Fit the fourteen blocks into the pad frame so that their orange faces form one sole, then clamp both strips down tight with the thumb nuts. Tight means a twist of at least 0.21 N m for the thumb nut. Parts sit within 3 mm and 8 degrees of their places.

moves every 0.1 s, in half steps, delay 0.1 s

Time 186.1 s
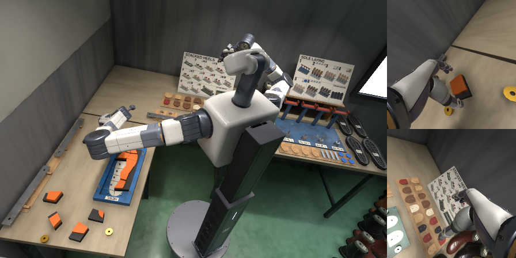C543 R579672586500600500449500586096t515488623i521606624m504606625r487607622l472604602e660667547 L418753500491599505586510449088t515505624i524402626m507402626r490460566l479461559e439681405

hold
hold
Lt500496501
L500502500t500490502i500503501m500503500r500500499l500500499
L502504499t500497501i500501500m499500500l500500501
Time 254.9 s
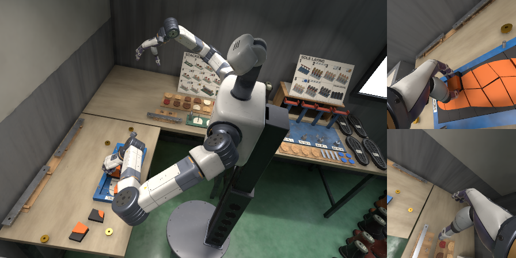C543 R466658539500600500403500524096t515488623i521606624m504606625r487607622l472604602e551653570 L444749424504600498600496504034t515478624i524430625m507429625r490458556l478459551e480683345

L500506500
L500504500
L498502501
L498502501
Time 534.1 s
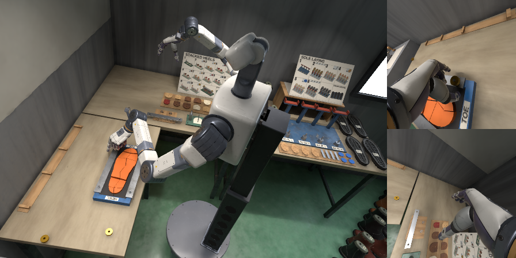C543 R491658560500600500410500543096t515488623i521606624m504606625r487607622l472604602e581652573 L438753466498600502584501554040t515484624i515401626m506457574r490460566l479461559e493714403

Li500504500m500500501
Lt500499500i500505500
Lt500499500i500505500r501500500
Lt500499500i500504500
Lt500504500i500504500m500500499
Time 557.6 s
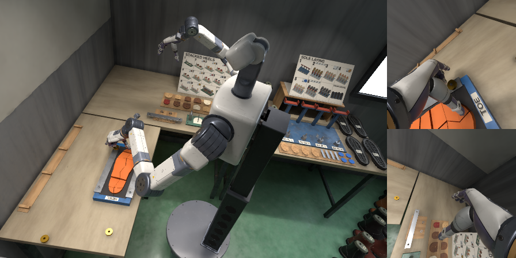C543 R491658560500600500410500543096t515488623i521606624m504606625r487607622l472604602e581652573 L436753469500600502599501486077t513517621i515395624m507456574r490460566l479461559e491714387

Lt502495502
hold
hold
hold
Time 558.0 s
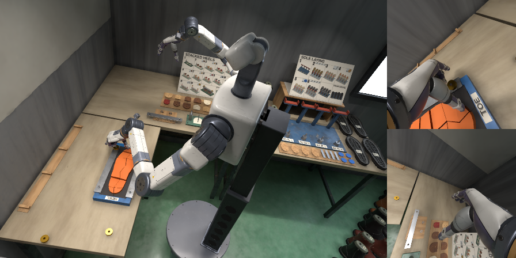C543 R491658560500600500410500543096t515488623i521606624m504606625r487607622l472604602e581652573 L436753469500600502599501486072t515512623i515395624m507456574r490460566l479461559e491714387

hold
hold
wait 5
L500500500500492500500
L502500499500468500500
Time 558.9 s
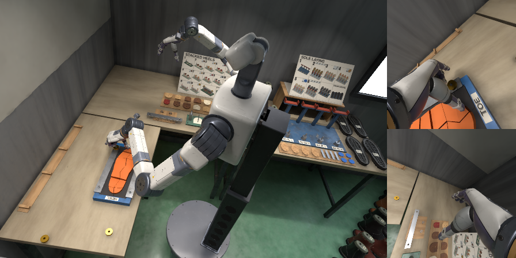C543 R491658560500600500410500543096t515488623i521606624m504606625r487607622l472604602e581652573 L436753469500600502599501487072t515512623i515395624m507456574r490460566l479461559e491714387

L505500497500448500500
L505500497500438500500
L504500498498436501500
L504500498497436499500
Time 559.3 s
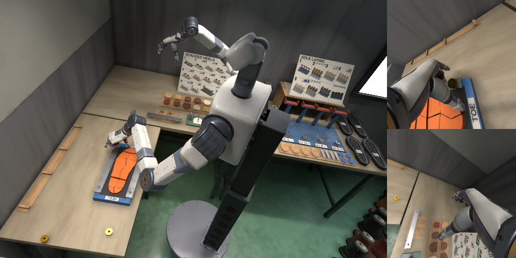C543 R491658560500600500410500543096t515488623i521606624m504606625r487607622l472604602e581652573 L437753468499600502596500528072t515512623i515395624m507456575r490460566l479461559e495716398

L502500499498446501500
L502500499500470500500
hold
hold
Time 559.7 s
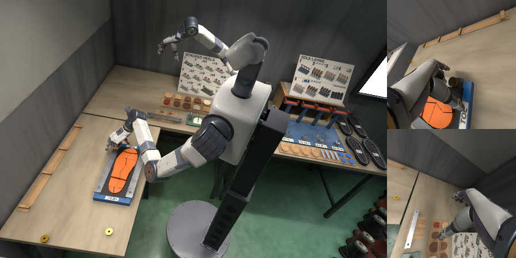C543 R491659560500600500410500543096t515488623i521606624m504606625r487607622l472604602e581652573 L437753468499600502586500551072t515512623i515395624m507456575r490460566l479461559e497715406

hold
hold
hold
hold
hold
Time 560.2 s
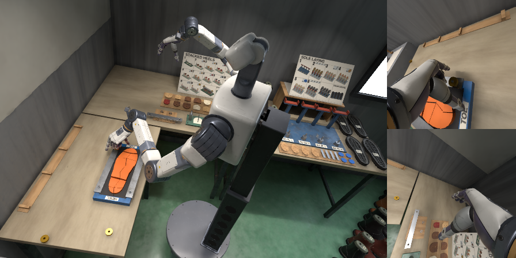C543 R491658560500600500410500543096t515488623i521606624m504606625r487607622l472604602e581652573 L437753468499600502586500550072t515512623i515395624m507456575r490460566l479461559e497715406

Lt500497501i500503501
Lt500495501i500504501
Li500504501
Lt500494501i500507501
Lt500494500i500507500
Lt500495500
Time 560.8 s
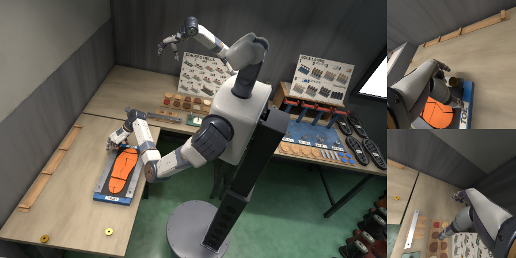C543 R491658560500600500410500543096t515488623i521606624m504606625r487607622l472604602e581652573 L437753468499600502586500550061t515505624i515403626m507456575r490460566l479461559e497715406

Lt500496500i500504500
Lt500495500i500506500
Lt500495500i500506500
Lt500495500i500505500
Lt500495500i500506500
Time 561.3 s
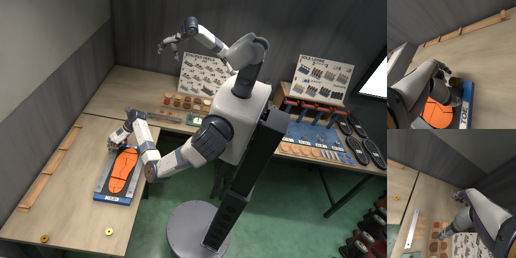C543 R491658560500600500410500543096t515488623i521606624m504606625r487607622l472604602e581652573 L437753468499600502586500550048t515497624i515412625m507456575r490460566l479461559e497715406

Lt500495500i500506500
Lt500496500i500505500
Lt500496500i500505500
Lt500496500i500505500
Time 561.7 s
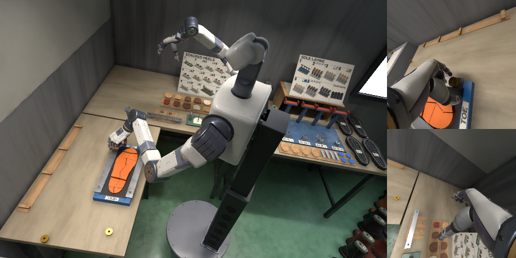C543 R491658560500600500410500543096t515488623i521606624m504606625r487607622l472604602e581652573 L437753468499600502586500550039t515492624i515419625m507456575r490460566l479461559e497715406

Lt500496500i500505500
Lt500496500i500505500
Lt500496500i500505500
Lt500496500i499500500
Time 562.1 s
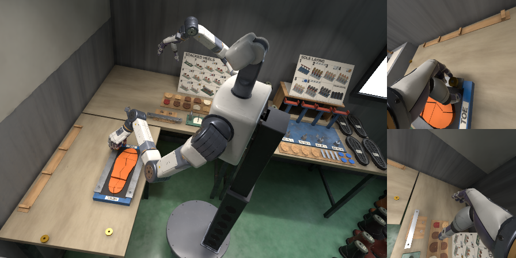C543 R491658560500600500410500543096t515488623i521606624m504606625r487607622l472604602e581652573 L437753468499600502586500550032t515487624i515424625m507456575r490460566l479461559e497715406

Lt500496500i500499500
Lt500496500i500499500
Lt500495500
Lt500496500
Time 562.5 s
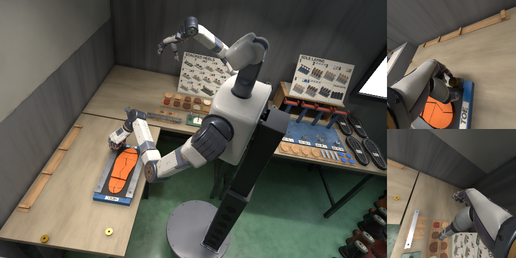C543 R491658560500600500410500543096t515488623i521606624m504606625r487607622l472604602e581652573 L437753468499600502586500550026t515481624i515424625m507456575r490460566l479461559e497715406

Lt500496500
Lt500496500
Lt500496500
Lt500496500
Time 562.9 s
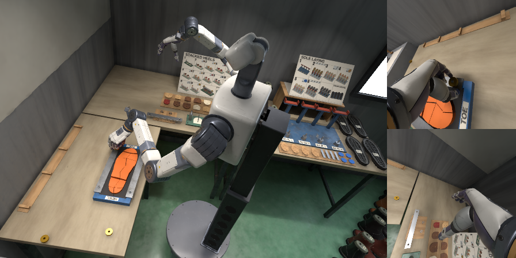C543 R491658560500600500410500543096t515488623i521606624m504606625r487607622l472604602e581652573 L437753468499600502586500550021t516476624i515423625m507456575r490460566l479461559e497715406

Lt499496500
Lt499496500
Lt500496500
Lt500496500
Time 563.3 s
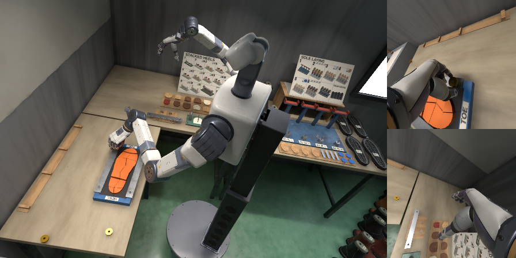C543 R491658560500600500410500543096t515488623i521606624m504606625r487607622l472604602e581652573 L437753468499600502586500550017t515472624i515423625m507456575r490460566l479461559e497715406

Lt500496500
Lt500496500
Lt500496500
Lt500496500
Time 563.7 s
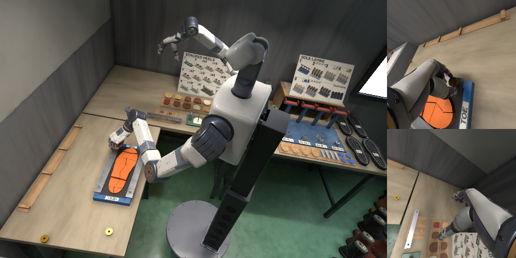C543 R491658560500600500410500543096t515488623i521606624m504606625r487607622l472604602e581652573 L437753468499600502586500550012t515466625i515423625m507456575r490460566l479461559e497715406

Lt500498499i500503500
Lt501488496i501514498m500500498r500500498l500500499
Lt502478491i502524494m500500497r500500497l501500497
Lt503474489i503528492m500500497r500500497
Lm500500497r500500497l501499497
Lt504474489i504527492m500500497r500500497
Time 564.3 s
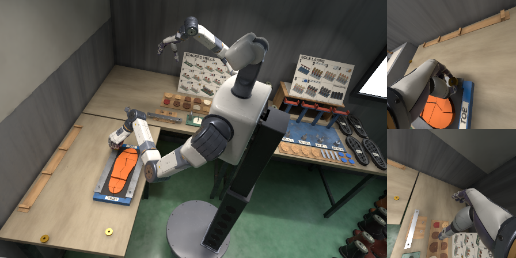C543 R491659560500600500410500543096t515488623i521606624m504606625r487607622l472604602e581652573 L437753468499600502586500550008t514464624i515426625m507456571r490460562l479461556e497715406

Lm500500497r500500497l500500498
Lm500500497r500500497l500500498
hold
Lm500500497r500499497l500499498
hold
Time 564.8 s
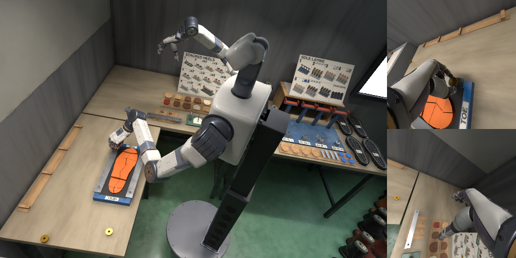C543 R491658560500600500410500543096t515488623i521606624m504606625r487607622l472604602e581652573 L437753468499600502586500550008t514464624i516427625m507456567r490460559l479460553e497715406

Lm500500497l500499498
Lr499499499
hold
hold
Lm500499499r500498499l500499500
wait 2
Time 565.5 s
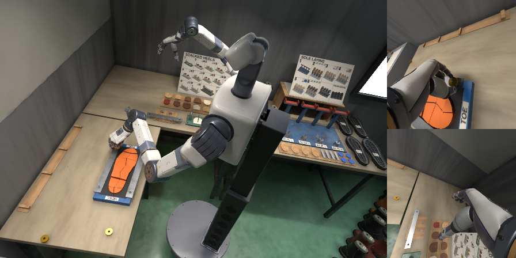C543 R491658560500600500410500543096t515488623i521606624m504606625r487607622l472604602e581652573 L437753468499600502586500550009t514464624i516427625m507455563r490457556l478458551e497715406

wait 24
L502500499500504500500
L502500499500512500500
L500500500500518500500
L500500500500522500500
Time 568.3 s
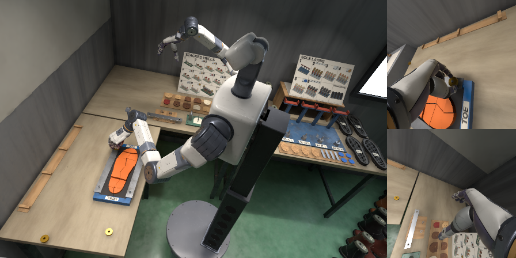C543 R491658560500600500410500543096t515488623i521606624m504606625r487607622l472604602e581652573 L437753468499600501590500544008t515464624i515427625m507455563r490457556l478458551e497716404

L500500500500522500500
L500500500500522500500
L500500500500524500500
L499500503500524500500t500475489i504527492
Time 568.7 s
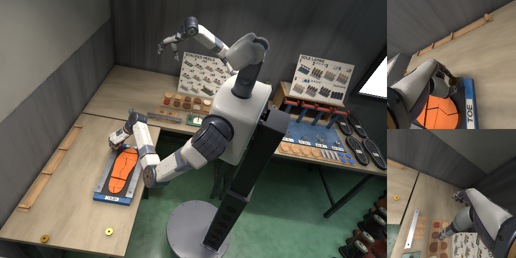C543 R491658560500600500410500543096t515488623i521606624m504606625r487607622l472604602e581652573 L437753467499600501596501529008t517464624i515427625m507455563r490457556l478458551e496716399

L500500500500524500500
L500500500502524499500
L500500500502524499500t498476489
L500498500500522500500
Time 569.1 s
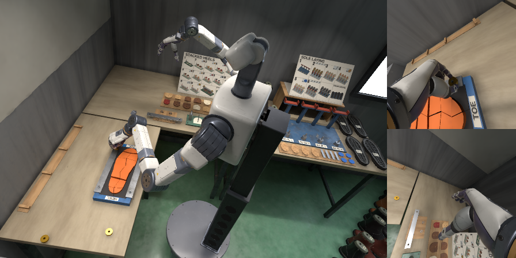C543 R491658560500600500410500543096t515488623i521606624m504606625r487607622l472604602e581652573 L437753467499600502599500513007t518463624i514427625m507455563r490457556l478458551e495717394

L500498500500520500500
L501500502500516500500t495477490i505528492
L501500502503512501500
L500498500502510499500
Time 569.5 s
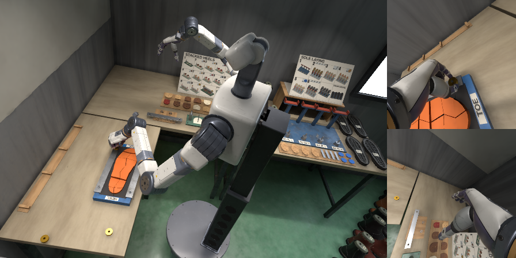C543 R491658560500600500410500543096t515488623i521606624m504606625r487607622l472604602e581652573 L437753467499600502600501503007t519463624i514427625m507455563r490457556l478458551e495716391

L500498500500508500500t493477489i505528491
L500500500500508500500
L500500500500510500500
L500500500500510500500
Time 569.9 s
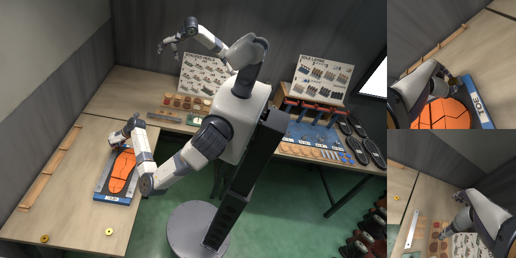C543 R491658560500600500410500543096t515488623i521606624m504606625r487607622l472604602e581652573 L437753467499600502600501497007t519463623i514427625m507455563r490457556l478458551e494716389

L500498500500508500500t492477489
L500500500500498500500
hold
hold
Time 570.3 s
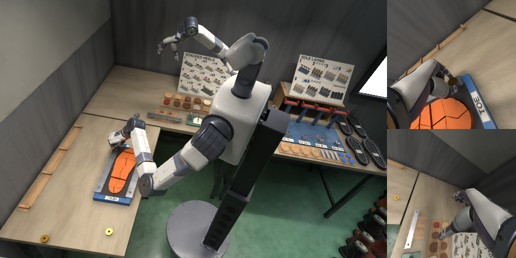C543 R491658560500600500410500543096t515488623i521606624m504606625r487607622l472604602e581652573 L437753467499600502600501497007t518463623i514427625m507455563r490457556l478458551e494716389

Lt491476489
hold
Lt495486494i504518496
Lt500498499i501503499
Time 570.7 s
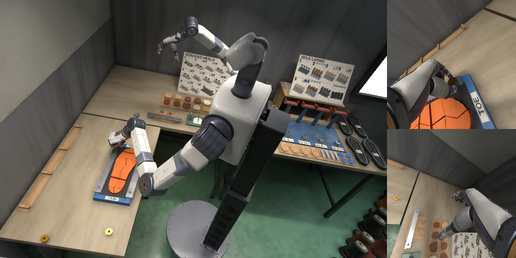C543 R491658560500600500410500543096t515488623i521606624m504606625r487607622l472604602e581652573 L437753467499600502600501497008t517464624i514427625m507455563r490457556l478458551e494716389

Lt501502500i500498500
Lt500503500i500496500
Lt499511500i500493500m500501502r500501501l500501501
Lt498529500i500480500m500501505r500501502l500500503
Lt498537501i501476500m500500506r500502506l500501504
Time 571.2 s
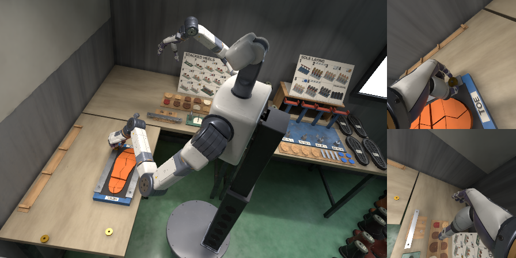C543 R491658560500600500410500543096t515488623i521606624m504606625r487607622l472604602e581652573 L437753467499600502600501496020t517472624i514420625m507456564r490457556l478458552e494716389

Lt499532500i501480499m500500506r500501504l501502506
Lt499520498i501489498m500500506r500503504
Lt496516496m500501505r500502503l500500502
Lt493516495r500501503l500500502
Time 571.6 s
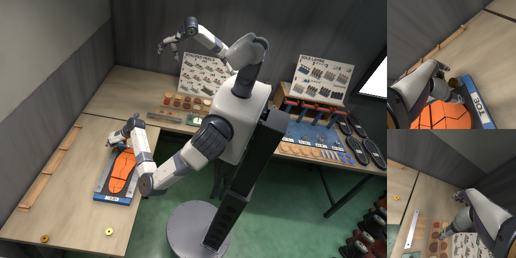C543 R491659560500600500410500543096t515488623i521606624m504606625r487607622l472604602e581652573 L437753468499600502600501496060t520501626i515396624m507456571r490460562l478460557e494716389

Lt492517494
Lt491518493r500500502
Lt490519493r500499501
Lt489519492r500499501l501501500
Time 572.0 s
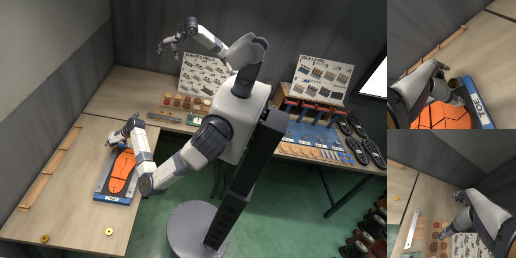C543 R491659560500600500410500543096t515488623i521606624m504606625r487607622l472604602e581652573 L436753468499600502600501497065t520506625i515394624m507457574r490461565l478460559e494716389

Lt488519492
Lt493509495
Lt503493503
Lt505489505
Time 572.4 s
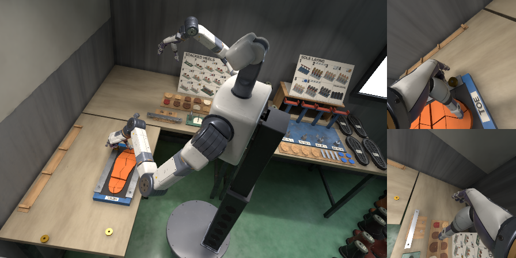C543 R491658560500600500410500543096t515488623i521606624m504606625r487607622l472604602e581652573 L437753467499600502600501496083t509524617i515394624m507457574r490460566l479461559e494716389

Lt505491505
hold
hold
Lt501499501
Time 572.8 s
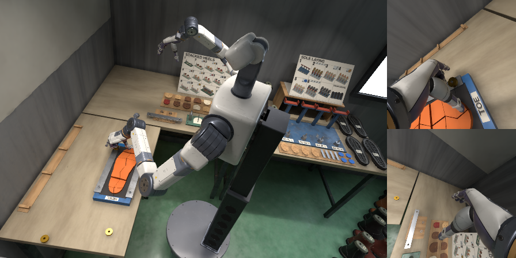C543 R491658560500600500410500543096t515488623i521606624m504606625r487607622l472604602e581652573 L437753467499600502600501496073t515513623i515394624m507457574r490460566l479461559e494716389

hold
hold
hold
hold
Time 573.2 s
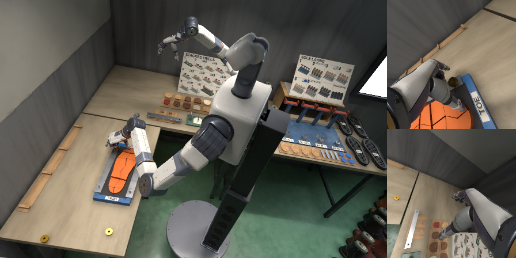C543 R491658560500600500410500543096t515488623i521606624m504606625r487607622l472604602e581652573 L437753467499600502600501496072t515513623i515394624m507457574r490460566l479461559e494716389

L500498500t500485502i500509502
L498496501500504500500t500483502i500512502
L496496500500508500500t500485501i500513501
L495498498500510500500t500489500i500511500
L495500498498514501500t500489500i500511500
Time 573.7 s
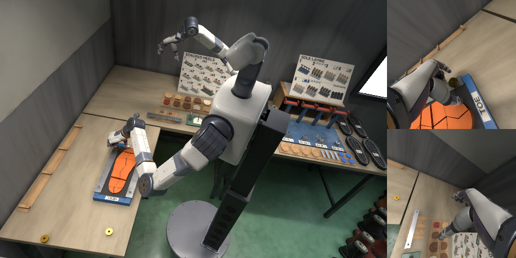C543 R491658560500600500410500543096t515488623i521606624m504606625r487607622l472604602e581652573 L437753467500600502600501493050t515497625i515407626m507457574r490460566l479461559e494716388

L493500499498518501500t500488500i500511500
L494502501497518499500t500496500i500511500
L494502501499518498500t500498500i500504500
L494504501500514500500t500498500i500504500
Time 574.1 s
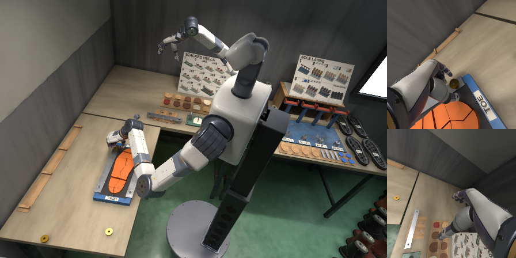C543 R491658560500600500410500543096t515488623i521606624m504606625r487607622l472604602e581652573 L436753467500600500598500481030t515485625i515423626m507457574r490460566l479461559e491715385

L496506500500510500500i500502500
L498506501500506500500t500499500i500503500
L500504500t500498500i500501500
hold
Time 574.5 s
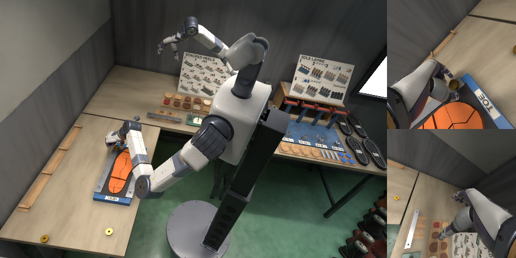C543 R491658560500600500410500543096t515488623i521606624m504606625r487607622l472604602e581652573 L435754467500600500597500474027t515483625i515425626m507457574r490460566l479461559e491714384

Li500499500
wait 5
Lt500494500i500506500
L499500498
Lt500494500i500506500
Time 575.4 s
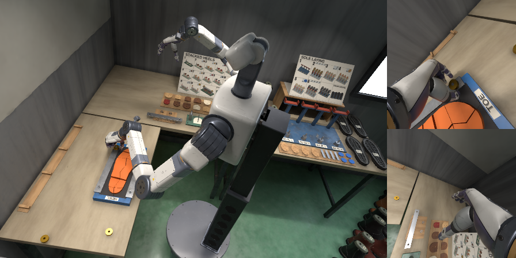C543 R491658560500600500410500543096t515488623i521606624m504606625r487607622l472604602e581652573 L435754467500600500597500474021t515479625i515428626m507457574r490460566l479461559e491714384

Lt500495500i500506500
L500500500t500500499i500506500
Li500506499
Lt500492498i501506498
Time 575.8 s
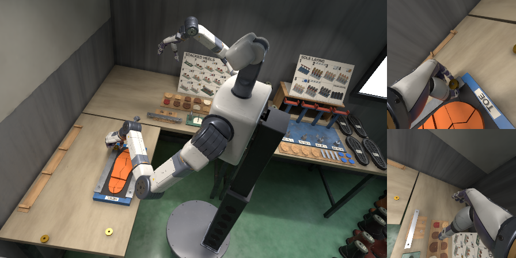C543 R491658560500600500410500543096t515488623i521606624m504606625r487607622l472604602e581652573 L435754467500600500597500474016t516477625i515434626m507457574r490460566l479461559e491714384

Lt501481496i502515495m500500498r500500498l500499498
Lt502472492i504523492m500500497r500500497l500500497
Lt502476493i503520493m500500497r500500497l501500497
L500500500t501486497i502513497m500500497r500500497l501500497
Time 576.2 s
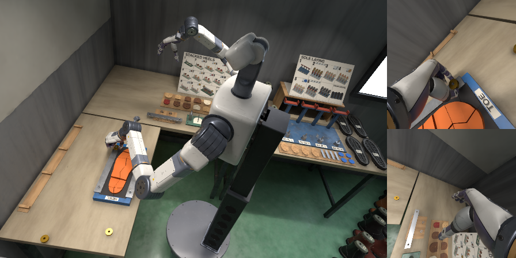C543 R491658560500600500410500543096t515488623i521606624m504606625r487607622l472604602e581652573 L435754467500600500597500474013t515474624i516435625m507457572r490460563l479461557e491714384

Lm500500497r500500497
Li502513496m500500497r500500497l500500498
Lm500500497r500500497l500500498
hold
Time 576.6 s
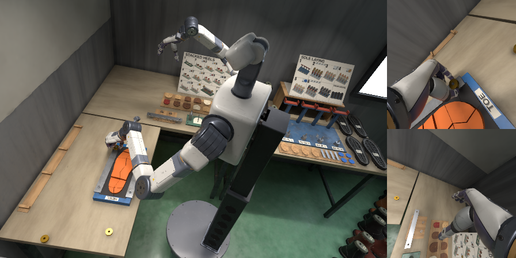C543 R491658560500600500410500543096t515488623i521606624m504606625r487607622l472604602e581652573 L435754467500600500597500474014t515475625i515435626m507456568r490460560l479461554e491714384

Lm500500497r500499498l500499498
hold
hold
L500500500500506500500m500499498r499499499l500499499
L500500500500510500500
